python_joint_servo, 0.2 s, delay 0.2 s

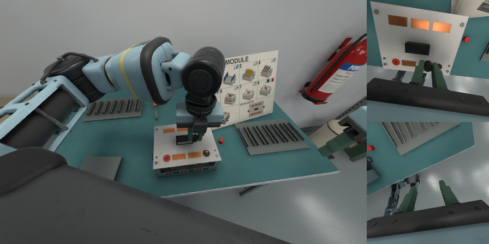R joints 119 61 -73 119 -78 108 -132, 416 -295 209, -1 -1 -100, 20 -98 1, 52. L joints 116 22 -80 113 95 -100 110, 398 47 154, -1 1 -100, 31 -95 -1, 19. Torso joints 419. Base. Head 16 49. Camera 182 22 473, 63 18 -76, 28 -96 0
right.servo_j([2.070, 1.071, -1.266, 2.076, -1.365, 1.877, -2.307])
right.gripper.move(0.052)
left.servo_j([2.019, 0.384, -1.392, 1.978, 1.660, -1.740, 1.919])
left.gripper.move(0.019)
torso.move(0.419)
base.move(0.000, 0.000, 0.000)
head.move(0.286, 0.861)

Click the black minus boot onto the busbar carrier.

left.servo_j([2.000, 0.258, -1.423, 1.918, 1.619, -1.712, 2.069])
left.gripper.move(0.000)
